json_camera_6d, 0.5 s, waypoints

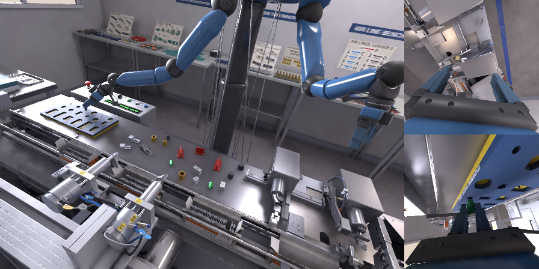R -634 -167 1076, -82 51 26, 11 58 -80, 20. L 538 26 665, -10 91 40, 80 -16 57, 94. Base. Camera 1523, 12 -81 -58
{"right": {"position": [-0.634, -0.167, 1.076], "rotation": [0.560, 0.631, 0.537, 0.113, 0.584, -0.804], "gripper": 0.020}, "left": {"position": [0.538, 0.026, 0.665], "rotation": [-0.586, -0.374, 0.719, 0.805, -0.163, 0.571], "gripper": 0.094}, "base": [0.000, 0.000, 0.000]}

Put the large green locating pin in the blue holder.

{"right": {"position": [-0.635, -0.158, 1.081], "rotation": [0.522, 0.636, 0.569, 0.118, 0.606, -0.786], "gripper": 0.000}, "left": {"position": [0.538, 0.026, 0.665], "rotation": [-0.586, -0.375, 0.719, 0.804, -0.163, 0.571], "gripper": 0.094}, "base": [0.000, 0.000, 0.000]}
